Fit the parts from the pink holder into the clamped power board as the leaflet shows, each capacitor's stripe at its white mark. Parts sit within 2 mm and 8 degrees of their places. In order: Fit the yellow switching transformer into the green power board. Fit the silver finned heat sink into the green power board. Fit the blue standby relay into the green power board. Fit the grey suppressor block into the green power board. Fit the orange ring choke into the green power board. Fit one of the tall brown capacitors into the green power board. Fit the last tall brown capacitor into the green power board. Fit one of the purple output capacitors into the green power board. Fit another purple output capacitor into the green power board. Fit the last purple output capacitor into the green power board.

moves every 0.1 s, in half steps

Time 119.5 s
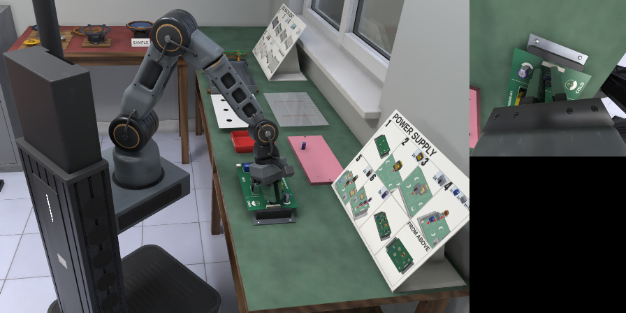C531 R534682486520594472419500441014e466574515

hold
hold
hold
hold
hold
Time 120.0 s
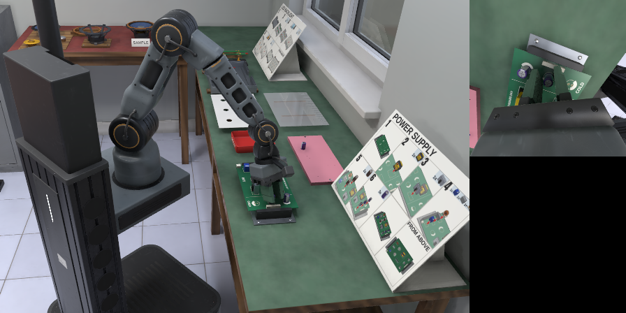C531 R534682486520594472419500441023e466574515

R500490500
R501480502
R505464513500496500500
R513454529500490500500
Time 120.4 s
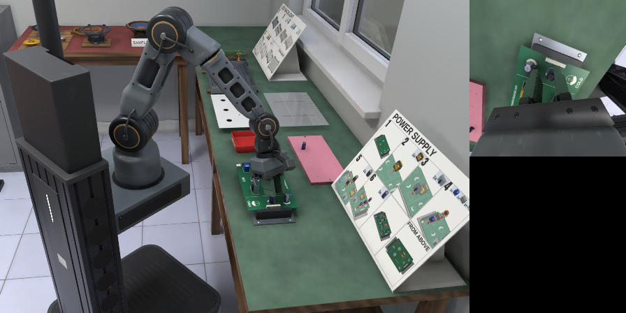C531 R535676488521594473420500440023e463573516

R525460557500480500500
R536476583501470502500
R548490604501462502500
R552498617503458501505
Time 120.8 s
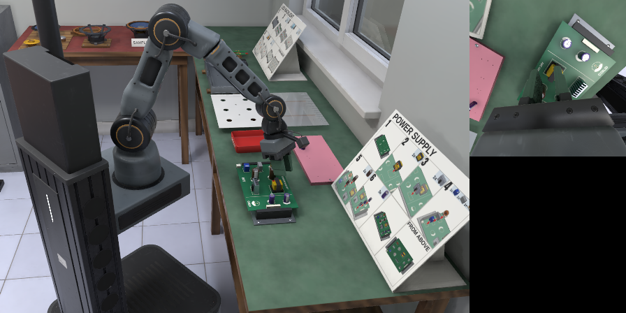C531 R544671506526594478437499423023e462572520

R552500622502456499500
R552500624502454499500
R554500623501456502500
R554502623501456502500
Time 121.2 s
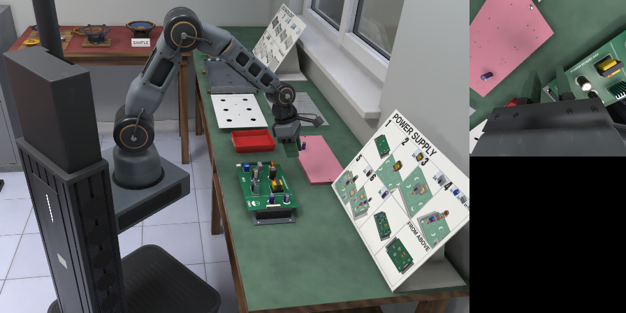C531 R556671533530595488465499406028e470575527

R552502624503454501500
R552500624502454499500
R550502616502458499500
R544508605502462499500
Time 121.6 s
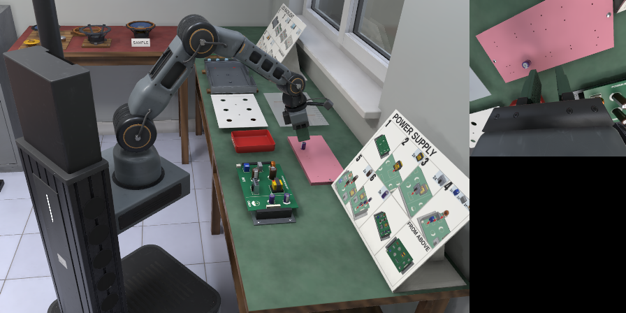C531 R567671558532595499497500400028e479582536

R536524583500470500500
R526538556500480500500
R514536527502490499500
R505526509502496499500
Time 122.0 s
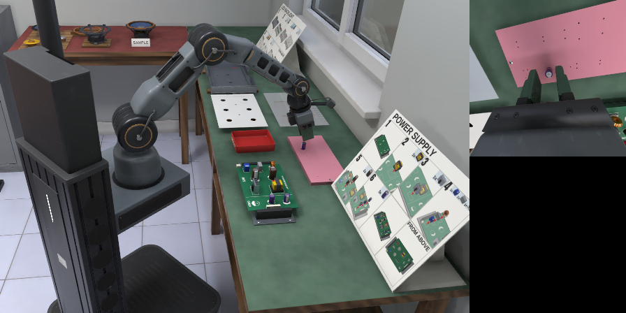C531 R572678569532595503510500401028e486589542

R501514502
R500506500
hold
hold
R500510500
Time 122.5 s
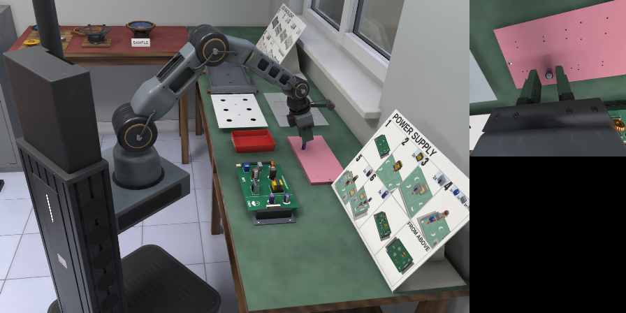C531 R572679569532595503510500401028e486590542

R499520498
R501528497
R502528499
R500522500
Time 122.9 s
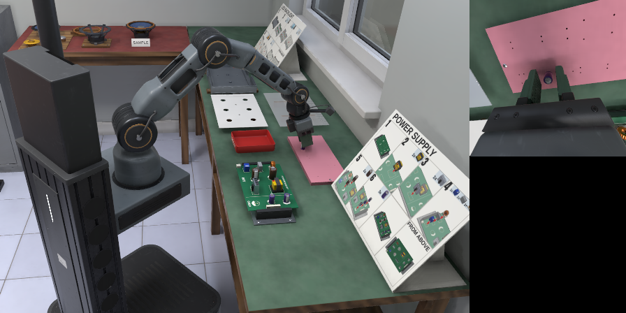C531 R572685568532595503510500401028e488592543

R500514500
R500506500
hold
hold
R500500500500498500472
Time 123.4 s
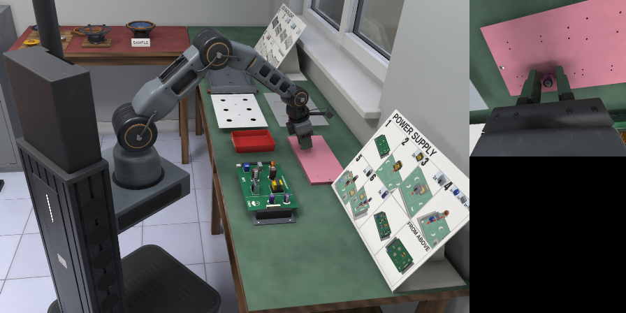C531 R572687568532595503510500401028e489593543

hold
hold
hold
hold
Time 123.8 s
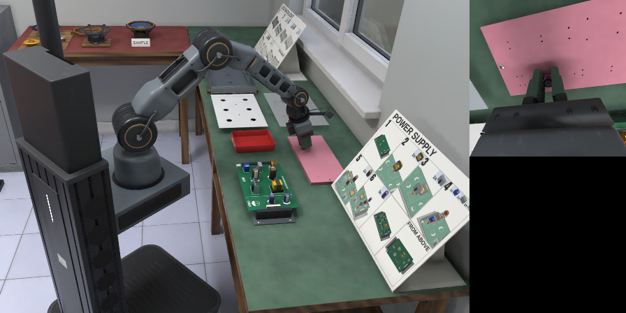C531 R572687568532595504511500401015e489593543

hold
hold
hold
R500490500
R500478500
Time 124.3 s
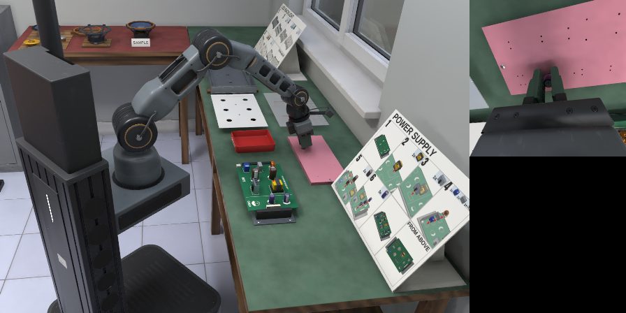C531 R572685568532595504511500401014e489592543

R497458497
R492444488
R482434468
R470436447
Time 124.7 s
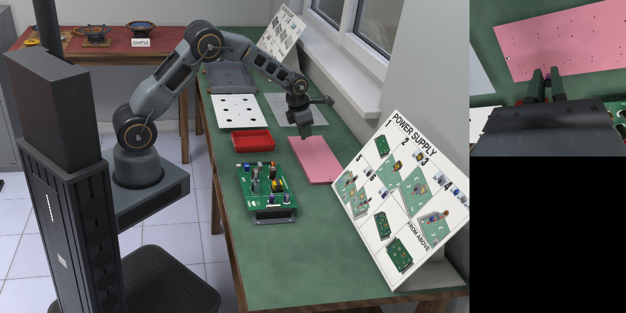C531 R570674565532595504511500401014e483586540

R457454422
R446472402
R441488394
R440498392
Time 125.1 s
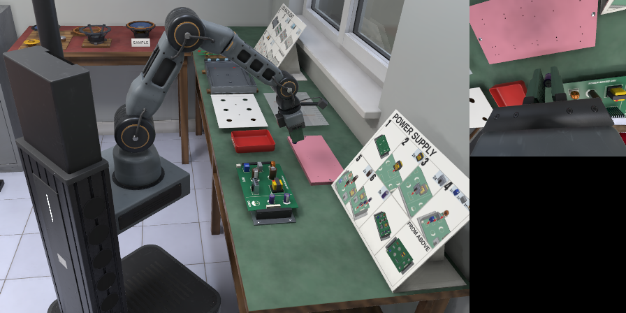C531 R557667543532595504511500401014e471576530

R440502390
R439502388
R440502390
R440502390
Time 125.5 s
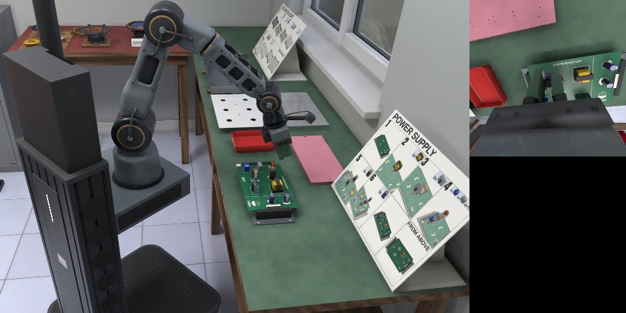C531 R543667519532595504511501401014e459571522

R439502388
R440502390
R441506394
R446514402
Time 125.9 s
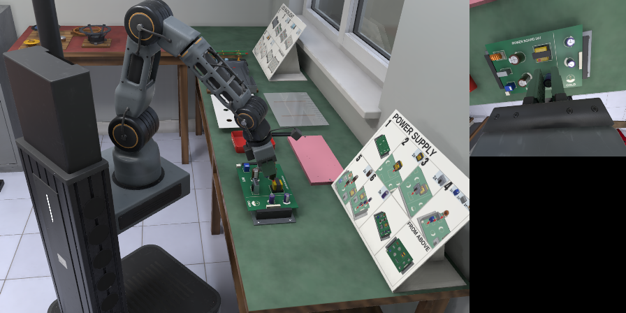C531 R531667499532595504511501401014e450569517

R460532423
R472546444
R485546469
R493536487
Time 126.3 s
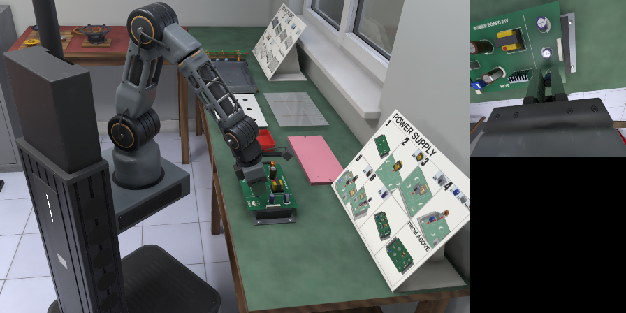C531 R524677487532595504511501401014e453570513

R499522496
hold
R500502500
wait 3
R500502500
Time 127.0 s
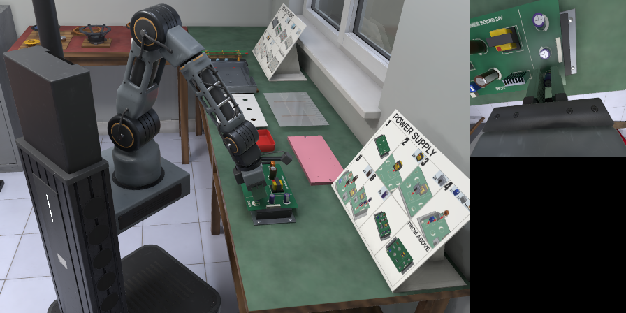C531 R524679486532595504511500401014e455570512

R499506498
R499508498
R499510498
R499512498
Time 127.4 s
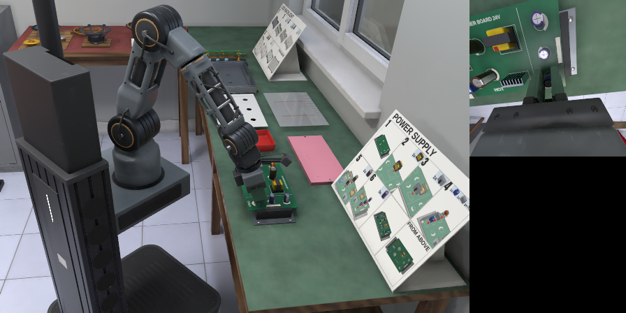C531 R524680486532595504511500401014e456571511

R500512500
R500508500
hold
hold
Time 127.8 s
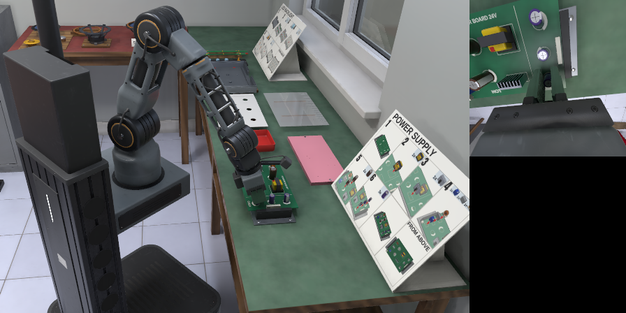C531 R524682486532595504511500401014e457571511

R500500500
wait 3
R500500500500500500514
R500500500500500500509
hold
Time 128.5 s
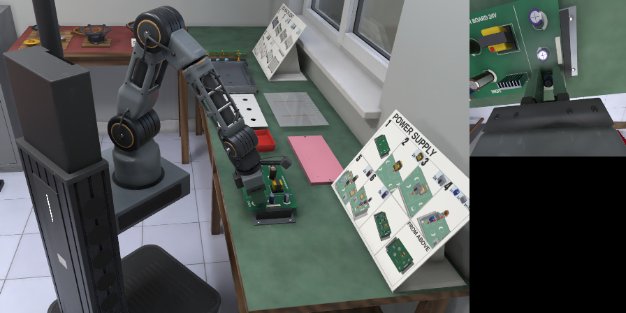C531 R524682486532595504511500401023e457571511

hold
hold
hold
hold
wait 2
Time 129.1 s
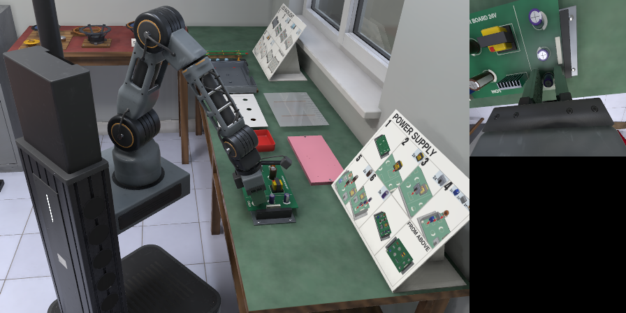C531 R524682486532595504511500401023e457571511

R500492500
R500484500
R498466501
R496450501
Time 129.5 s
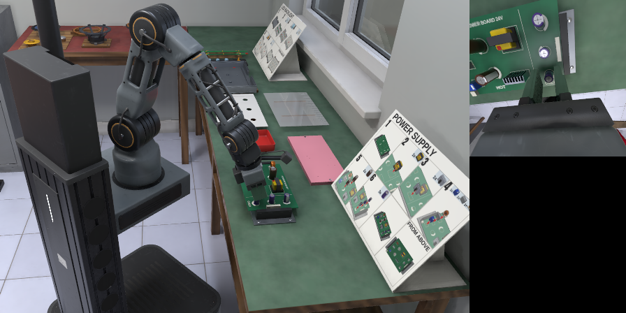C531 R523676486532595504511500401023e454570512

R483434506
R471426513500502500527
R467432514
R474446511501500502500
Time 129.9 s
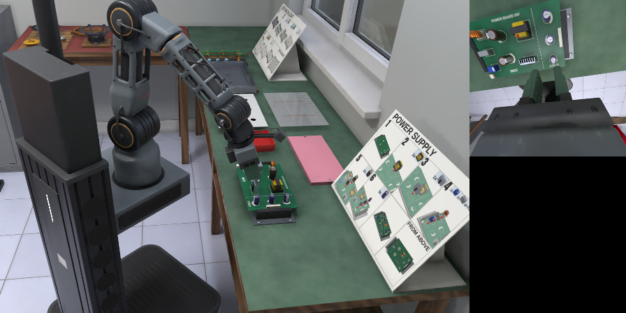C531 R518661488532595503510500401024e440567519

R487470505
R496490501
hold
hold
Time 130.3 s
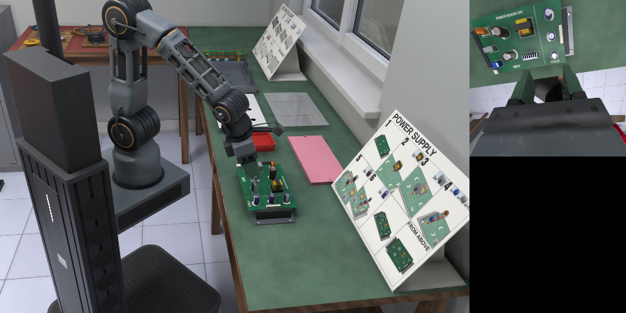C531 R517659489531595504510500401050e437567521

hold
hold
hold
hold
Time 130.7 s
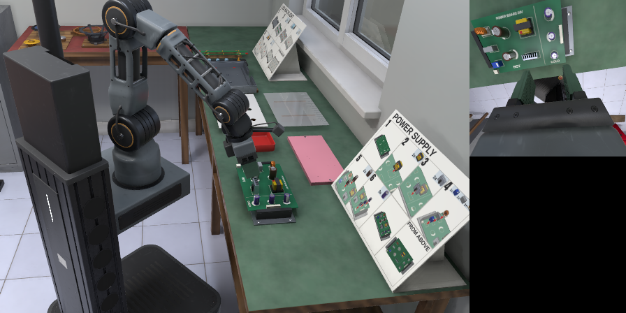C531 R517659489531595504510500401050e437567521

hold
hold
hold
hold
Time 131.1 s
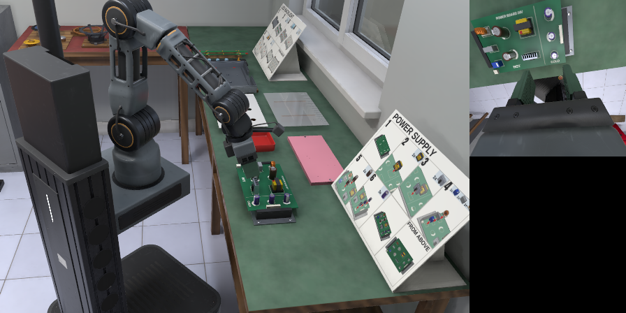C531 R517659489531595504510500401050e437567521

done
